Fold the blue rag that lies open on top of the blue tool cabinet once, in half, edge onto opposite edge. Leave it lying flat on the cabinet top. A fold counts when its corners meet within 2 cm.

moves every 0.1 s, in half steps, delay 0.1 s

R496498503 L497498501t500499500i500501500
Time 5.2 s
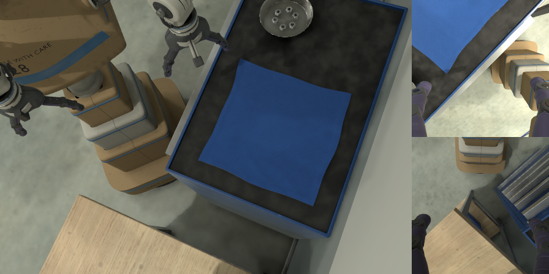C572 R376689319500600500592500538126t500426646i500574647e319616321 L462691352500600500408500462126t500575646i500426647e463618408

L521500500497494496500t500488500i500512500e496498503
L556504498494486494500i500512500e499500506
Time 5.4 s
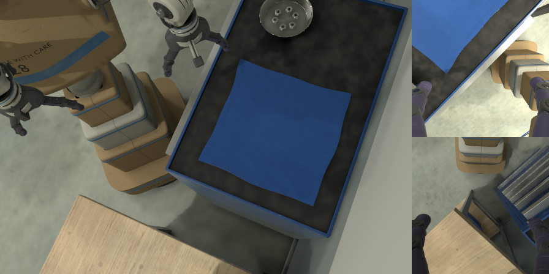C572 R376689319500600500592500538126t500426646i500574647e319616321 L463691352500600500408500462126t500573646i500427647e463618408

L577508496491480491500t500490500i500511500
R497498501 L587512495490476490500t500493500i500511500
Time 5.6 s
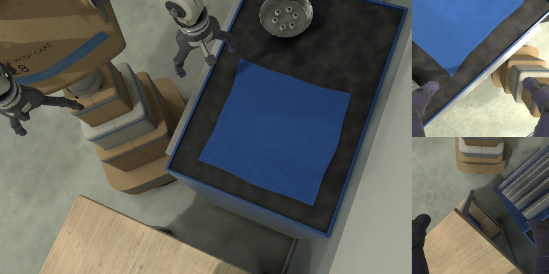C572 R376689319500600500592500538126t500426646i500574647e319616321 L470692352502600497410501456109t500563646i500438647e462617409

L589514496491476488500t500494500i500511500
L589514496491476488500t500495500i500511500
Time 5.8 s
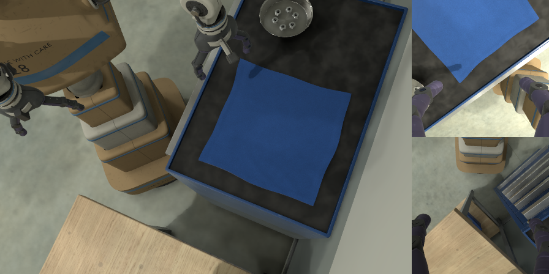C572 R376689319500600500592500538126t500426646i500574647e319616321 L480694351506600494415502448098t500559647i500444647e464619409

L588514493489476487500t500494500i500511500
L590516494489476487500t500493500i500511500
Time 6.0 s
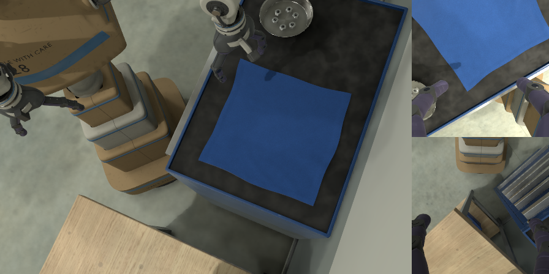C572 R376689319500600500592500538126t500426646i500574647e319616321 L490695350510599492420503440088t500556647i500450647e466621409

L593518496489474487500t500492500i500511500
L596520495489474487500t500492500i500511500
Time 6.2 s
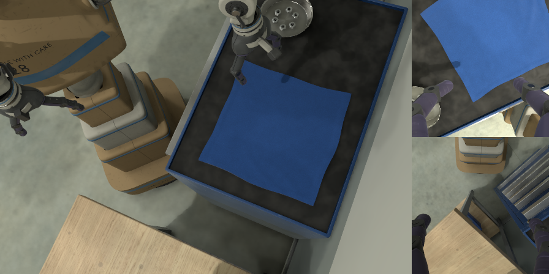C572 R376689319500600500592500538126t500426646i500574647e318616321 L501698349515598489426504433077t500551647i500457647e468623408

L594522494489474487500t500492500i500512500
L592524493489474487500t500492500i500512500
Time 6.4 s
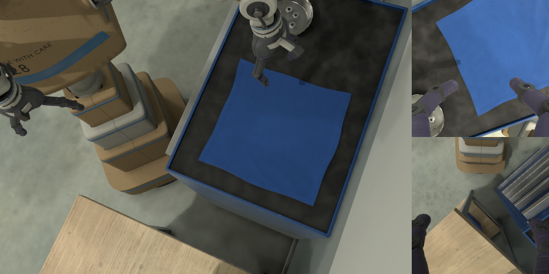C572 R376689319500600500592500538126t500426646i500574647e318616321 L511700349519597487433504426065t500546647i500464647e471626407

L592526493489474487500t500493500i500506500
L585526494489478487500t500489500i500506500
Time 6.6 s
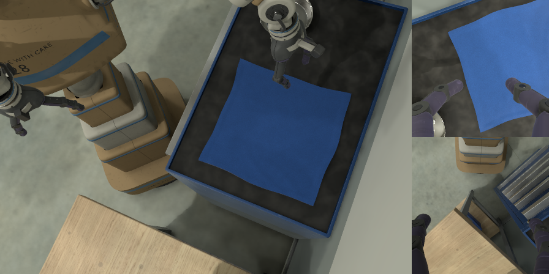C572 R376689319500600500592500538126t500426646i500574647e318616321 L522703348524596486440503420053t500540647i500471647e473628404

L580526495489480487500t500488500
L575526495491478488500t500495499i500503499
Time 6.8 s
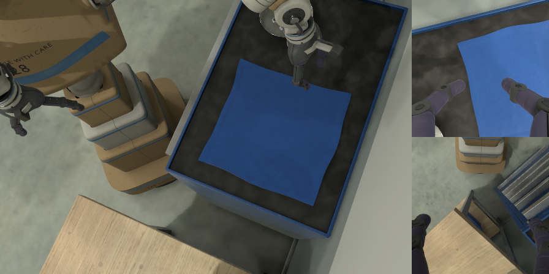C572 R376689319500600500592500538126t500426646i500574647e318616321 L531707347529594484447502415044t500534647i500473647e475631401

L571526495491480488500t500491498i500515496
L567524493491482488500t500498499i500502499
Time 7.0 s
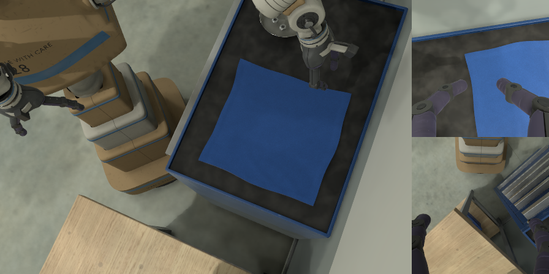C572 R376689319500600500592500538126t500426646i500574647e318616321 L540710346534593484454502411037t500530646i500476646e477635398

L548516496493486492500t500490498i500512497
L519504499t500499501i500494502
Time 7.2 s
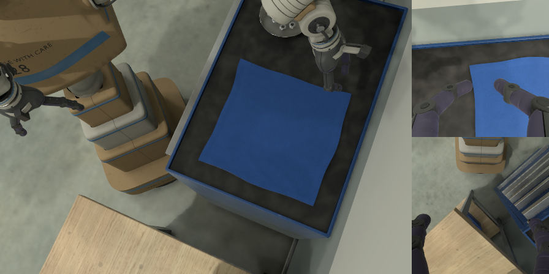C572 R376689319500600500592500538126t500426646i500574647e318616321 L547713346538591484460501408028t500526645i500481645e479638395

hold
L495496502i500492502
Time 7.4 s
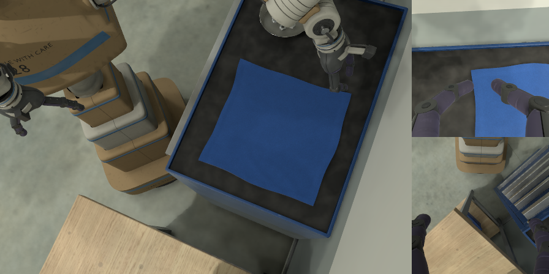C572 R376689319500600500592500538126t500426646i500574647e318616321 L549713346539591484461500408025t500523645i500481646e479640394

hold
R497504501e509512496 L497502501
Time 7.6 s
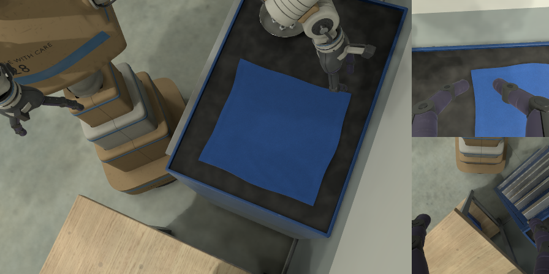C572 R376689319500600500592500538126t500426646i500574647e318616321 L549713346539591484461500408031t500525646i500477647e479640394

R497518501e515534485 L497516501e495512488
R497534501e518556480 L496532500e490518485
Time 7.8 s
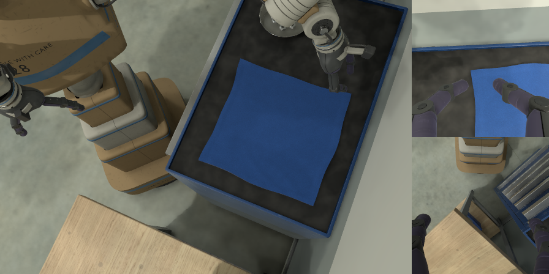C572 R376690319500600500592500538126t500426646i500574647e319617320 L549714346539591483461500408032t500525646i500476647e479640394

R496546503e519566478 L495544502e488526484
R496550503e517564482 L496548503e492532485
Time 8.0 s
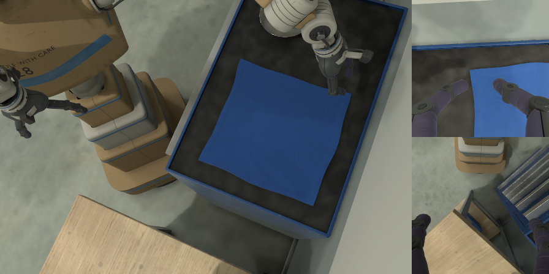C572 R376695319500600501592500538126t500426646i500574647e320622318 L549719345539591484461500408032t500525646i500476647e478641393

R495544502e511552492 L496542503e494534486
R496538503e506542501 L496534503e493532487
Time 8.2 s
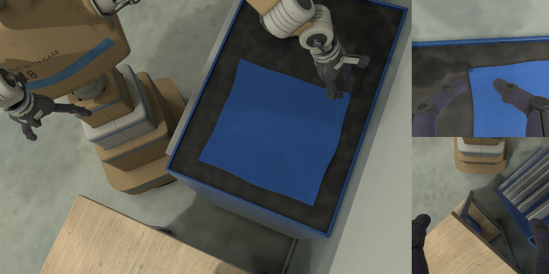C572 R376701319500600501592500538126t500426646i500574647e321629315 L549725345539591484461500408032t500525646i500476647e477645392

R495534504e504538505 L496530503e493532487
R496522503e503532511 L495518502e490528485
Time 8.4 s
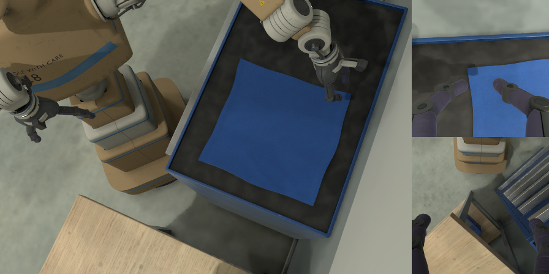C572 R376705319500600500592500538126t500426646i500574647e321634315 L549729346539591484461500408032t500525646i500476647e476648391

Le493514487
R495498502
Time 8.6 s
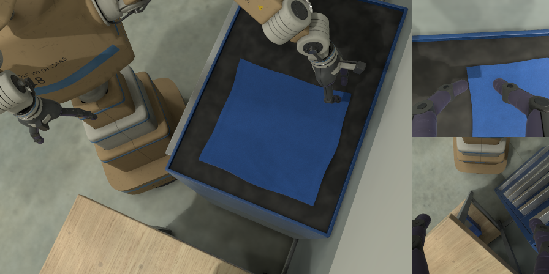C572 R376707319500600500592500538126t500426646i500574647e321638316 L548731346539591484461500408032t500525646i500476647e475650390

hold
hold
